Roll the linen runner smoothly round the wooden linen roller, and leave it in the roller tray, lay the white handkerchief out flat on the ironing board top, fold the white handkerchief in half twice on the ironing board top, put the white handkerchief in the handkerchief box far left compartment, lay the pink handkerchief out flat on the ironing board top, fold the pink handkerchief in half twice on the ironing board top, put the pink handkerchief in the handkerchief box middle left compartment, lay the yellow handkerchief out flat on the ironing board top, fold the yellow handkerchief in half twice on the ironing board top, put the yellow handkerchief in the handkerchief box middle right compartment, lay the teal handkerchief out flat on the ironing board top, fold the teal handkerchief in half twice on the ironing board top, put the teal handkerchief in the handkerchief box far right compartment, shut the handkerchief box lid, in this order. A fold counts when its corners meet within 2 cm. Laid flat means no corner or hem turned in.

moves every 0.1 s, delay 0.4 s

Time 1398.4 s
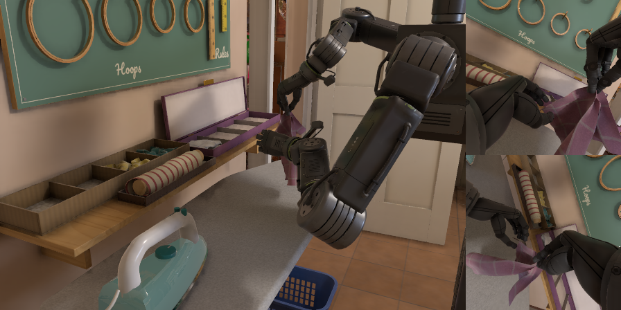C517 R537555538499594534400499499000t511538603i522540605m502540606r490538602l477540592e596496588 L526573529502526597595528491020t513476604i518445605m503443605r489445602l477443592e542577411

Lt500500501i500499500m501500500
Lt501493498i500504499m500502499r500504500l500505500
L501501500t500498500i500503500m500504500l500503500
Lt500498500i500503500m500505500l500504500
Lt499503501m500502500
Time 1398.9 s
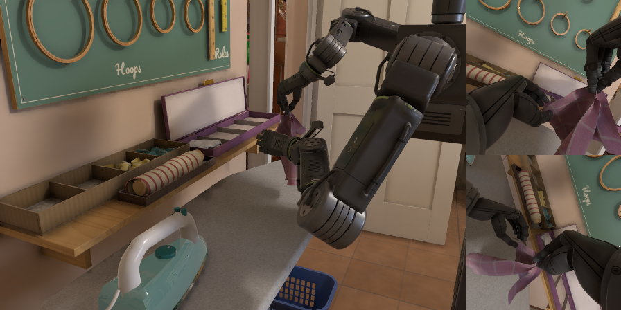C517 R537555538499594534400499499000t511538603i522540605m502540606r490538602l477540592e596496588 L526573529502526597595528491017t513474604i518445605m503444605r489445602l477443592e542577411

Lt500495498i500502499r500501500
Lt500500501i500502500m500501500
L502500500t500496499
Lt501491497i500504499m500503499
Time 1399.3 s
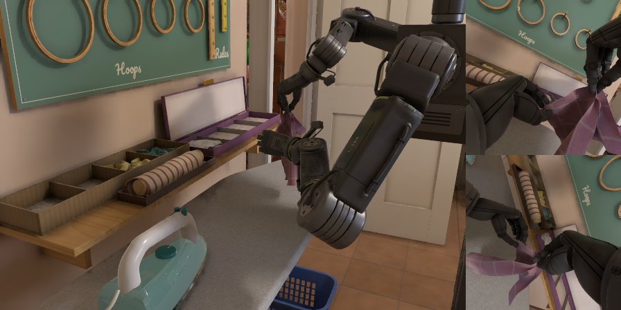C517 R537555538499594534400499499000t511538603i522540605m502540606r490538602l477540592e596496588 L526573529502526597595528491011t513471604i518448605m504448605r489449602l477447592e542577411

Lt500500501i500501500m500502500r500501500l500501500
L501501500t499500502i500503501m500504501r500505500l500505500
Lt499502502m500503501
L500500501t500497500i500504500m500505500r500505500l500505500
Lt500495500i500506500m500506500r500505500l500505500
L501500500t500495500i500506499r500505500l500505500
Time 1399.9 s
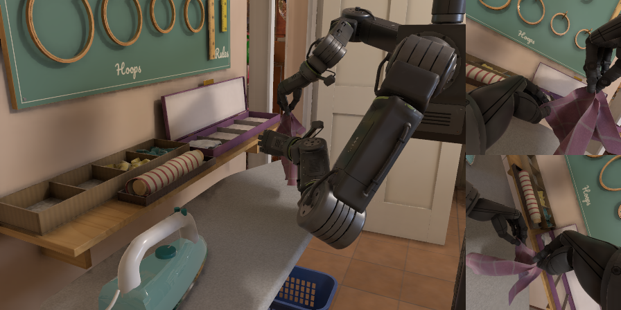C517 R537555538499594534400499499000t511538603i522540605m502540606r490538602l477540592e596496588 L526573529502526597595528491001t513465602i518452604m504451604r489450602l477448592e542577411

Lt500495500i500506499m500506500r500506500l500506500
Lt500492499i500505499m500502499
Lt501487496i499508498m500503498
Lt502478492i498513495m500507497
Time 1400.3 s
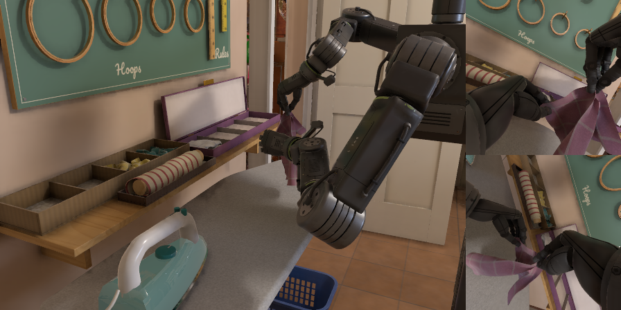C517 R537555538499594534400499499000t511538603i522540605m502540606r490538602l477540592e596496588 L526573530502526597595528491000t513466605i518454606m504456606r489456602l477454592e541577412

Lt503474489i498515493m501509496
Li498515494
Lt504475490m501507496
hold
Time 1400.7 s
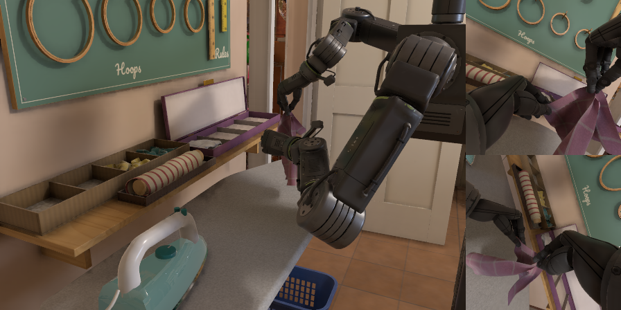C517 R537555538499594534400499499000t511538603i522540605m502540606r490538602l477540592e596496588 L526573530502526597595528491000t512466606i518456606m503458606r489462602l477460592e542577412

hold
hold
Lm501508496
hold
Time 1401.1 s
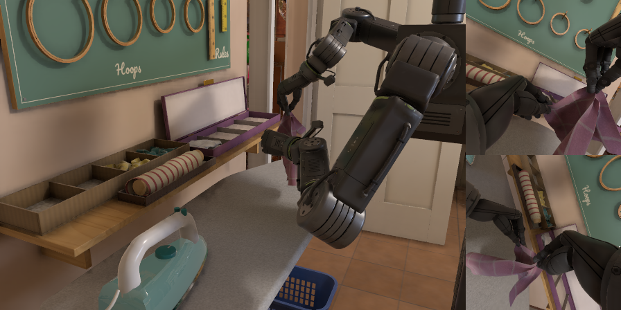C517 R537555538499594534400499499000t511538603i522540605m502540606r490538602l477540592e596496588 L526573530502526597595528491000t512464605i521460605m505459606r489462602l477460592e542577412

hold
hold
hold
hold
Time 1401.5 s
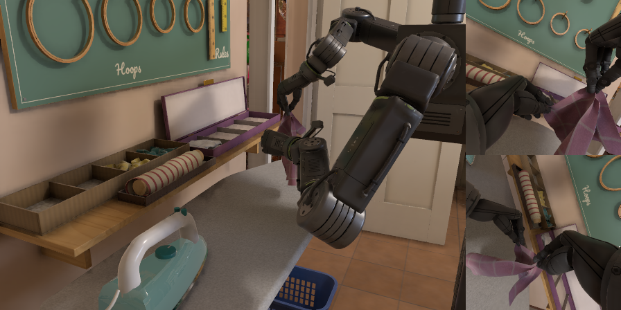C517 R537555538499594534400499499000t511538603i522540605m502540606r490538602l477540592e596496588 L526573530502526597595528491000t512463605i522461605m504459606r489462602l477460592e542577412

hold
Rt503514494i495493497m502495497r500501500l500501500
Rt502504498i495500499m501501498r499507500l499506501
Rt501493501i497509501m501509499r500510500l499511500
Rt501489501i498510500m501511499r500512500l500512500
Rt502486502i499511499m501510499
Ri498509498m501506500
Rt501497500i499505499m501501500
Ri500501500m500501500r500502500l500502500
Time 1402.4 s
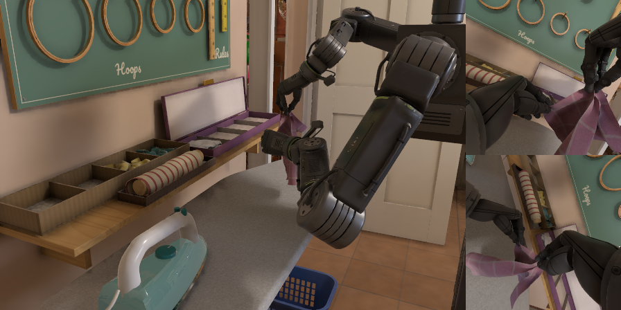C517 R537556538499594534400499499000t511536603i519545606m502546606r489546602l476547592e595496588 L526573530502526597595528491000t512463605i522461605m504459606r489462602l477460592e542577412

Rt500496500i500503500m500505500r500506500l500506500
Rr500506500
hold
Rt500499500i500500501m500501500r500501500
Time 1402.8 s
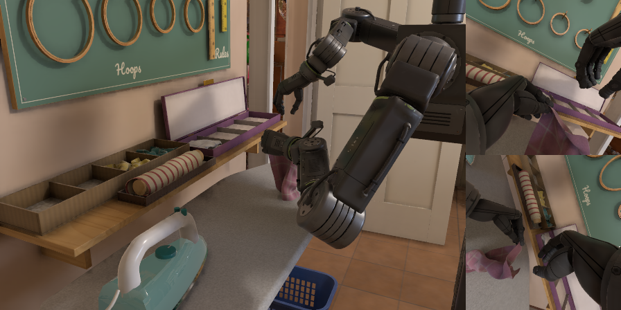C517 R537555538499594534400499499016t513525604i517554605m504553605r490552602l477553592e596496588 L526573530502526597595528491000t512463605i522461605m504459606r489462602l477460592e542577412

R503499502498500500500t500497500i500502500m500502500r500502500l500503500e507496503
R506496505494499501500t500499500i501500500m500499500r500501500l500501500e519492508 L500499499
R511492511490498503500t500496500i500504500m500503500r500503500l500503500e534488514 L499498499
R516488516488498504500t500499500i500501500m500501500r500501500l500500499e548487519 L498496498
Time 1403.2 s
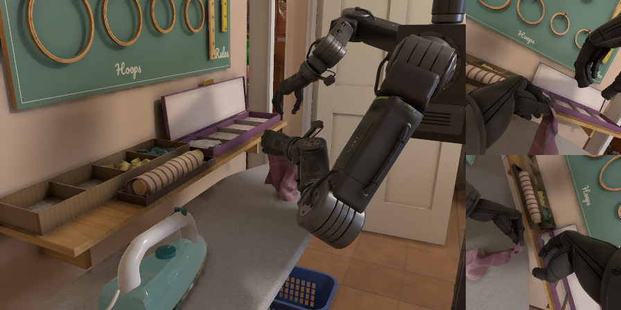C517 R537555538499594534400499499023t513522605i517557605m503558605r490558602l477559592e596496588 L526573530502526597595528491000t512463605i522461605m504459606r489462602l477460592e542577412

R519486521487497504500t500496500i500504500m500505500r500504500l500504500e556492521 L498495497
R520487524486497504500i500503500e561502522 L497495496
R520492524486497504500l500503500 L496495495499504501500
R520498523486498504500 L494495495499510503500
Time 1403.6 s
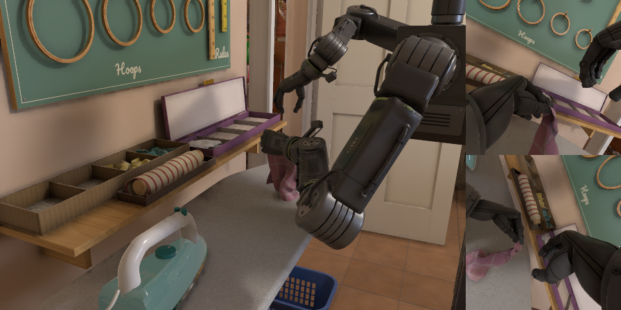C517 R539554539497596528400498498027t513520604i518559605m503559605r490560602l477561592e600495590 L526573529502526597595528491000t512463605i522461605m504459606r489462602l477460592e541577411

R521505523486498504500 L492495494498516505500
R522510522486499505500 L490495493498520506500
R523513523485499505500 L490494491498521507500
R523516524485499505500 L489493491498522506500
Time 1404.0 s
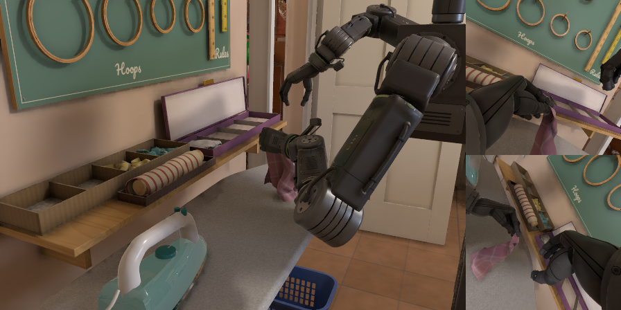C517 R545550547492599512400492495034t513517604i518562605m503563605r489563602l477565592e622495598 L525571528505526596595529487000t512463605i522461605m504459606r489462602l477460592e539574409

R523518525485498505500 L489492490498522507500
R522519524486498505500 L488492491498522506500
R521519521486498505500 L488492491498522506500
R520519517486499505500 L489492492498522506500
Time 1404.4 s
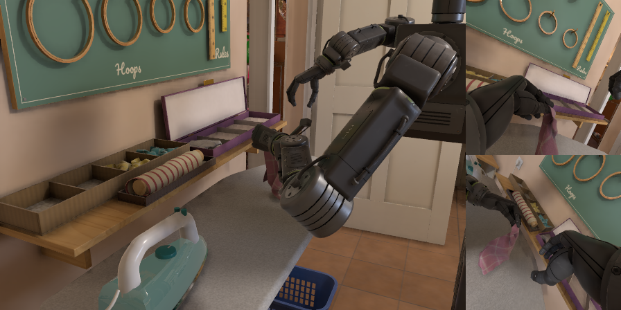C517 R550553552487599499401487495034t513516604i518562605m503563605r489563602l477565592e636502601 L522569527521529594589534470000t512463605i522461605m504459606r489462602l477460592e534568405

R517518514485499505500 L490490492498522507500
R514517512485499505500 L491489493498522507500e489491504
R511515510487499504500 L492487494496520508500e487487505
R508513509490500503500 L493486496493516510500
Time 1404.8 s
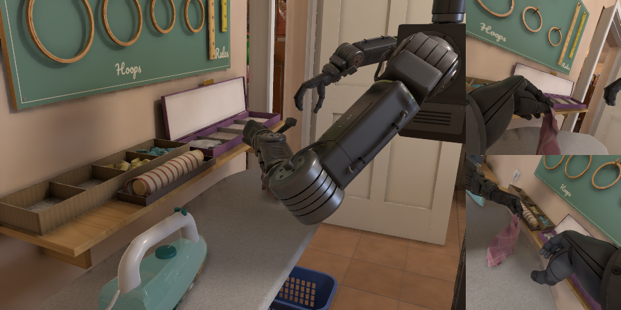C517 R557558559483597483402482495034t513516604i518562605m503563605r489563602l477565592e653511600 L519567524540533586577539450000t511463605i522461605m504459607r489462602l477460592e529560402

R506511506493500501500 L494484496490512513500
R505510504495500500500 L495482496489510515500
R504510502495500499500 L495480496489509516500t504477490
R504509502496500499500 L495479496489509516500
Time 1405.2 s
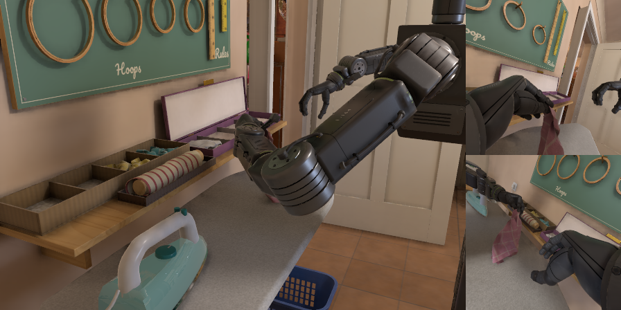C517 R561563562478592469403476497034t513516604i518562605m503563605r489563602l477565592e663516597 L517563522555538574561543433000t511463605i522461605m504458607r489462602l477460592e525556402

R504509502496500500500 L495478497489509515500
R504508501496500500500 L496477497489509515500
R504508501495500500500 L496475497489509515500
R504508501495500499500 L496474497489509516500
